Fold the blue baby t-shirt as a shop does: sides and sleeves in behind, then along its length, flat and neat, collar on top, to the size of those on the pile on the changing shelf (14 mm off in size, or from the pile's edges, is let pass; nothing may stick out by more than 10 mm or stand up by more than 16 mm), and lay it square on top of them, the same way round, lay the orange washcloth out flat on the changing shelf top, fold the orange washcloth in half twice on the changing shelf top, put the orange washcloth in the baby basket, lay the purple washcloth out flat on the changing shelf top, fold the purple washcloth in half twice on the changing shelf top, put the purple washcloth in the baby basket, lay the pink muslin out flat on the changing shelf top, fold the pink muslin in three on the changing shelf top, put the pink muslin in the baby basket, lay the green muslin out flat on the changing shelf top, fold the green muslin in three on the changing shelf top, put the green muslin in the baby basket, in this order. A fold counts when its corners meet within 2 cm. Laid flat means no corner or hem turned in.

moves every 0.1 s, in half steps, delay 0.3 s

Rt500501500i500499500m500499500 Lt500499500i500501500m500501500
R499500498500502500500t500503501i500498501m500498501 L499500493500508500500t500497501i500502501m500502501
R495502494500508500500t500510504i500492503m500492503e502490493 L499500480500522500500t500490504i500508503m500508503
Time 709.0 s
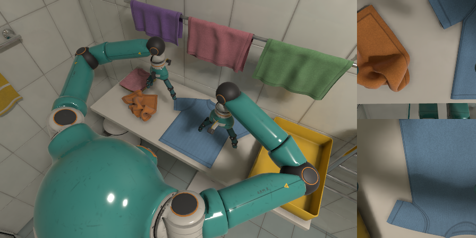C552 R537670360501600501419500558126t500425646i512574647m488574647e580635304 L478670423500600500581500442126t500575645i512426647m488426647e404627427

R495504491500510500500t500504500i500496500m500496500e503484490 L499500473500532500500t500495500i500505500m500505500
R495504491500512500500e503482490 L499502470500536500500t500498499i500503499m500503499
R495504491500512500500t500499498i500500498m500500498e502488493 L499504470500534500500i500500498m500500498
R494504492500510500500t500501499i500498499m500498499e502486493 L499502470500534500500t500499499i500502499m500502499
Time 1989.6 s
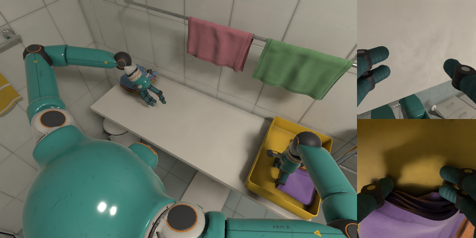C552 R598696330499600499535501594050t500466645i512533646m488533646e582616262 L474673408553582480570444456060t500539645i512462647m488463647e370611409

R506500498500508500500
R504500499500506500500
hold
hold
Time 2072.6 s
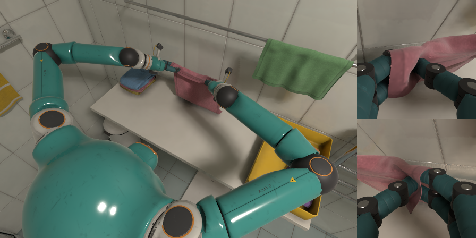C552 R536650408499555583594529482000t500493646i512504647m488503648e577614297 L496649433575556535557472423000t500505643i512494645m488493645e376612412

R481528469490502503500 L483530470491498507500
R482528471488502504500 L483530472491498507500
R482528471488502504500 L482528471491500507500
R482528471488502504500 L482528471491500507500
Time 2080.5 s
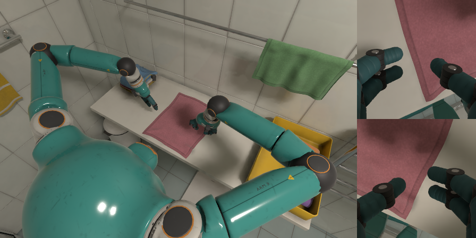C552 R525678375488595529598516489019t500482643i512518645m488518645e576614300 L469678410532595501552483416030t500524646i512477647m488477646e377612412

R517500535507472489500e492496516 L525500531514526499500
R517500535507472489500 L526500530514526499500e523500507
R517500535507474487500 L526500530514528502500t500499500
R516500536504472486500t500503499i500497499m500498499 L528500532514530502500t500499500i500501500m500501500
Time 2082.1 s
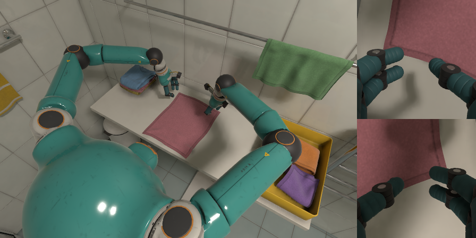C552 R540684406496595530569481569027t500477645i512522646m488521646e565620319 L493683436530595509468519407027t500522645i512479646m488478646e403619418

R514526527491492502500 L522524528495508509500
R514528524488496504500 L518526526493504511500
R512526518488498504500 L515526522493502511500
R506522511490498503500 L510524513492500509500
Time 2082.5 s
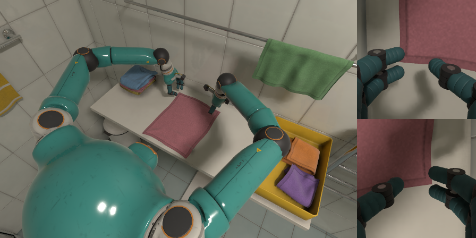C552 R544688412497596527556479581027t500477645i512521646m488521646e560623325 L498688442526596508451521415026t500522645i512479646m488479646e412623418

R502520506490498503500 L505522506492500506500
R500520503490500503500 L501520502492500506500
R500518503492500503500 L501516502493502508500
R501516502492500503500 L501514502493502508500
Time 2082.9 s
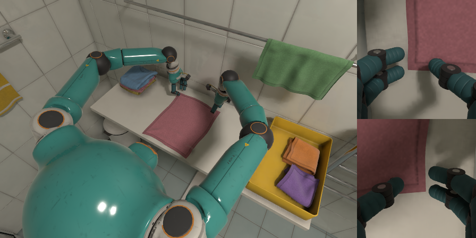C552 R546694415493598518554488583027t500477645i512521646m488521646e553628331 L501693445519598502449512415026t500522645i512479646m488479646e421626416

R503514500492500503500 L501512502494500505500
R500508500494500502500 L501508502495500504500
L500504500498500501500
hold
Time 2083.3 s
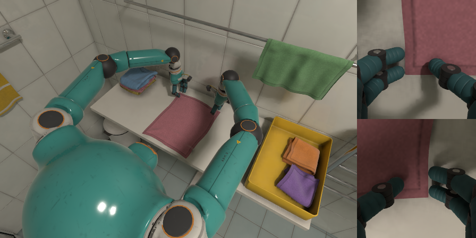C552 R546697415490599512554496584026t500477645i512521646m488521646e547630335 L501697446514599496448504415026t500522645i512479646m488479646e426629415

Rm500500501
hold
hold
Rt500502500i500499500m500499500 Li500501500
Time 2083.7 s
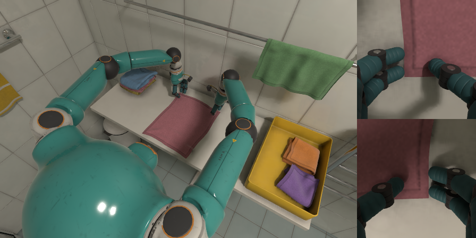C552 R546697416489599510554497584027t500477645i512521646m488521646e546630336 L501697446513599495448503415026t500522645i512479646m488479646e427629415

R499506498t500506498i500495499m500496499 L499500498t500496499i500504499m500503499
R498506497t500510497i500492498m500493498 Lt500492498i500507498m500507498
Rm500493498 L499500498
R498504494t500508497i500494498m500492498 Lt500491497i500507498m500507498
Rt500504500m500495500 L499498498t500495499m500504500
R499502496t500504499i500496499m500495500 Lt500503503i500499502m500498502
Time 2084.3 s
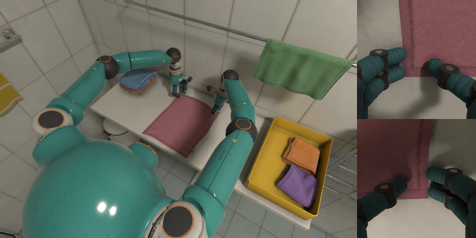C552 R546698415490599510554497584015t500485643i512515645m488517645e547630336 L500698445513599495448503415016t500517644i512484645m488483645e426629415

Rt500501500i500498500m500498500 L499500498t500503504i500499503m500500503
R498502497t500504499i500496500m500496499 Lt500501502i500500502m500501501
Rt500501500i500498500m500498500 L500500497i500501500m500501500
R499500498t500503500i500497500m500496500 L499502496t500493497i500505498m500505498
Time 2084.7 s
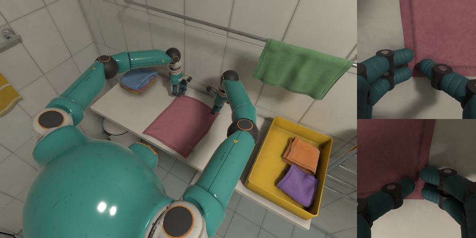C552 R545698415489599510554497584003t500491642i512510644m488511644e548630335 L500697445513599495448503415011t500514644i512487645m488486646e425629415

R500500497t500501500m500498500 Lt500492497i500506498m500506498
Rt500503500i500497500m500497500 L499500498t500490496i500508497m500508497
R499500498t500504499i500496499m500496499 L499500498t500492497i500506498m500507498
Rt500504499 L499500498t500494498i500505498m500505498
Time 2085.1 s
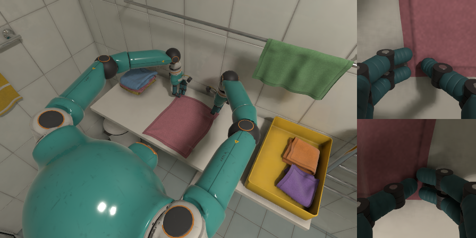C552 R545698414489599510554497584000t500493642i512508644m488508644e549630334 L500698444513599495448503415005t500510644i512489646m488488646e425629415

Rt500504499i500496499m500496499 Lt500503504i500499503m500499503
R500500500 Lt500503504i500499503m500499503
Rt500495504i500503503m500504503 Lt500501503i500501502m500501502
Rt500497504i500501503m500502503 Lt500497501i500504500m500503501
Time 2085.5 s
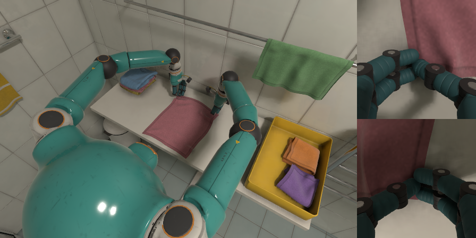C552 R545698414489599510554497584000t500496641i512505644m488506643e549630334 L500698444513599495448503415000t500503641i512494644m488494644e425629415

Rt500499503i500499502m500501503 Lt500496500i500505500m500504500
Rt500502501i500496500m500499502 Lt500496500i500505500m500505500
Rt500504500i500495500m500498501 Lt500496499i500503499m500503499
Rt500505500i500495500m500497501 Lt500491495i500507496m500507497
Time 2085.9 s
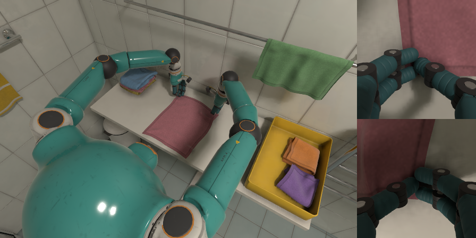C552 R545698414489599510554497584000t500493644i512507646m488506644e549630334 L500697444513599495448503415000t500505646i512494647m488494647e424628415

Rm500497501 L501502502t500486492i500511494m500510495
R501506504m500496500 L504502505t500485492i500512494m500511495
R503508508t500507497i500494497m500497499 L505502506i500511495
R505508509t500512494i500490495m500494497 L505500509
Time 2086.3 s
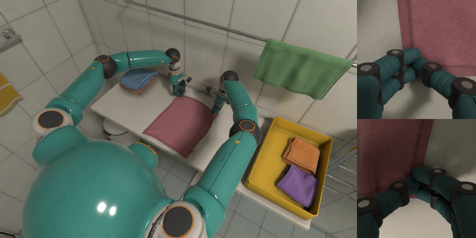C552 R545697414490599510555497584000t500495646i512504647m488504646e549630334 L500697444513599495448503415000t500504646i512496647m488496647e425628415

R506508511t500516492i500487494m500491496 L506500511
R506506511m500491496 L506500511
R507506509m500492496 L507502509
R507506509 L507502509
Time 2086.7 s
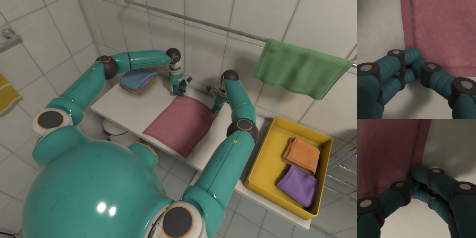C552 R545697415489599510554497584000t500496646i512503647m488502646e547630336 L500697445513599495448503415000t500502645i512497646m488498646e426629415

R507506509 L506500508
R507506512 L505502509
R506504508t500513493i500489495m500493497 L503498508t500488494i500509496m500509496
R501498502t500506496i500496497m500499499 L501492502t500496497i500503498m500503498
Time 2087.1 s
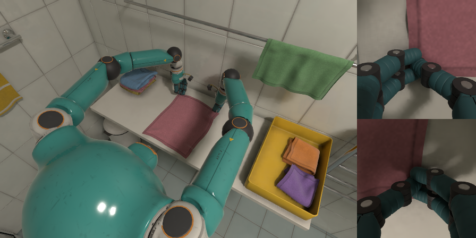C552 R546697417489599510554498584000t500497646i512502647m488501645e544631338 L502697447513599495448503415000t500502645i512497646m488498646e429629414

R499490496t500498499i500503499m500504501 L499486496t500504499i500497499m500496499
R497484492t500488500i500512500m500513501 L497484492t500513500i500488500m500488500
R495482491t500494500i500506500m500506501 L495484494t500507501i500494501m500494501
R494488492t500488500i500512500m500512500 L495488494t500512501i500488501m500488501
